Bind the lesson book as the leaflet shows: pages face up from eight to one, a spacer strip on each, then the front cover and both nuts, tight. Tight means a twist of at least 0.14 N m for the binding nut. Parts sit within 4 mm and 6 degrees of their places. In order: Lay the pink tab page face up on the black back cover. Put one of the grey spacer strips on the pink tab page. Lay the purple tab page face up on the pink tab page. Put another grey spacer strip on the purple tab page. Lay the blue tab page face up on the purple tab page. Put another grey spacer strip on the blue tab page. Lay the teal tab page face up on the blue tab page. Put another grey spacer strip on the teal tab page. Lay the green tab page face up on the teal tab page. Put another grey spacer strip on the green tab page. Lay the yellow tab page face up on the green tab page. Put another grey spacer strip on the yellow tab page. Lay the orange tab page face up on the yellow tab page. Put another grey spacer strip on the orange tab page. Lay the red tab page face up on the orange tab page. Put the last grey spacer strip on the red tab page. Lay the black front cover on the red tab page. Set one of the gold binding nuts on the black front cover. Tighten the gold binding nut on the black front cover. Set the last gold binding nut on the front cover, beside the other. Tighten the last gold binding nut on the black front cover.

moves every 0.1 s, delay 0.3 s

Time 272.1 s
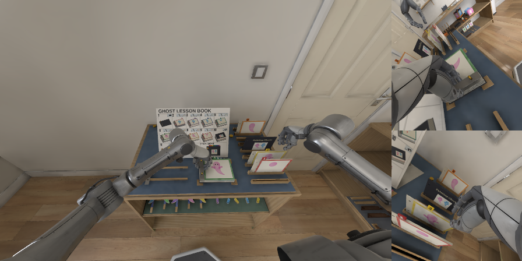C542 R609623359500600500498500600017t516534634i525567635m506568635r489568632e644596256 L507655349500600500400500496017t516466634i526433635m507432635r489454560e420618293 E488541

Li500499500m500499500
Lt500501500i500499500m500499500
Li500499499m500498499
Lt500501499i500498500m500498500
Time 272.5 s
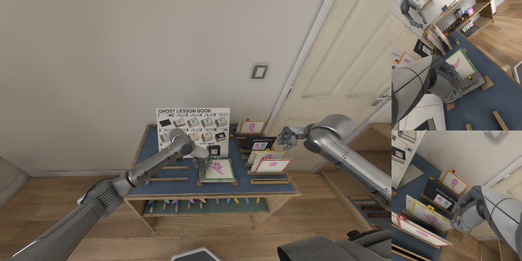C542 R609623359500600500498500600017t516534634i525567635m506568635r489568632e644596256 L507655349500600500400500496019t516467634i526432635m507432635r489454560e420618293 E488541

Lt499505499i500495500m500495500r500500501
Lm500496501r500502505
Lr500503507
Lr500502507
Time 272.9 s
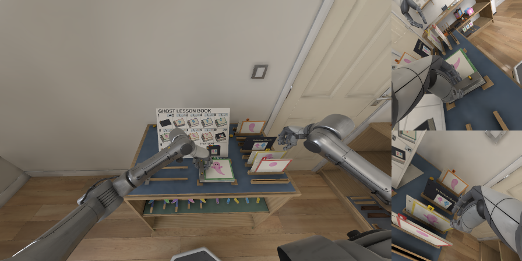C542 R609623359500600500498500600017t516534634i525567635m506568635r489568632e644596256 L507655349500600500400500496021t515468634i526431635m507430635r489454560e420618293 E488541

Lr500501506
Lr500500504
hold
hold
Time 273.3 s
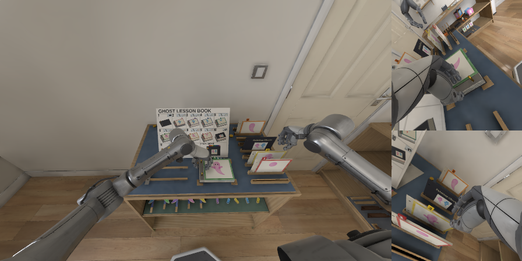C542 R609623359500600500498500600017t516534634i525567635m506568635r489568632e644596256 L507655349500600500400500496030t515473634i526427635m507426635r489457567e420618293 E488541

L499493499
L499486499
L499478498
L499474498
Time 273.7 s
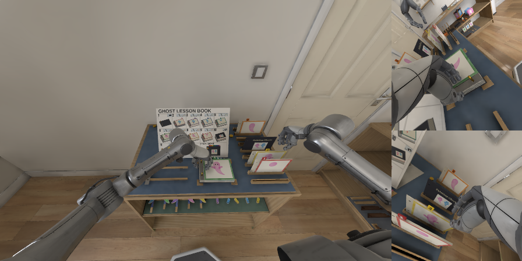C542 R609623359500600500498500600017t516534634i525567635m506568635r489568632e644596256 L507655349500600500400500496030t515473634i526427635m507426635r489457571e420618293 E488541

L499476499
L500481499
L500490499
hold
